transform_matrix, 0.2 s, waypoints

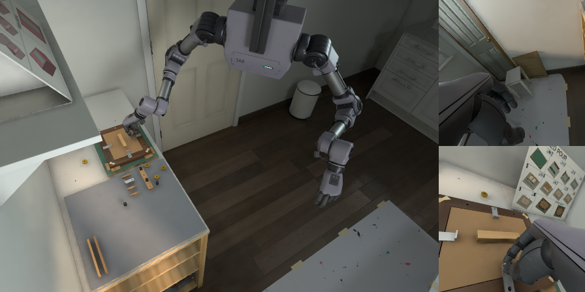R 251 -557 65, 5 5 -100, 24 -97 -4, 0, tips 14 40 124, 21 51 125, 5 45 62, -12 43 55, -28 41 51. L 402 401 202, 1 -1 -100, -100 1 -1, 34, tips 15 -23 124, 23 -71 125, 5 -71 125, -11 -40 66, -27 -38 60. Base. Camera 1125 125 1142, -66 -15 -73, -30 95 8
right matrix: 0.970 0.237 0.052 0.251 0.234 -0.971 0.055 -0.557 0.064 -0.041 -0.997 0.065; gripper: 0.000; thumb: 0.014 0.040 0.124; index: 0.021 0.051 0.125; middle: 0.005 0.045 0.062; ring: -0.012 0.043 0.055; little: -0.028 0.041 0.051
left matrix: -0.006 -1.000 0.005 0.402 -1.000 0.006 -0.007 0.401 0.007 -0.005 -1.000 0.202; gripper: 0.034; thumb: 0.015 -0.023 0.124; index: 0.023 -0.071 0.125; middle: 0.005 -0.071 0.125; ring: -0.011 -0.040 0.066; little: -0.027 -0.038 0.060
base: 0.000 0.000 0.000

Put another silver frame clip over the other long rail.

right matrix: 0.970 0.237 0.051 0.251 0.234 -0.971 0.055 -0.559 0.063 -0.041 -0.997 0.064; thumb: 0.018 0.051 0.120; index: 0.020 0.040 0.120; ring: -0.012 0.043 0.056
left middle: 0.005 -0.071 0.124; little: -0.027 -0.038 0.059
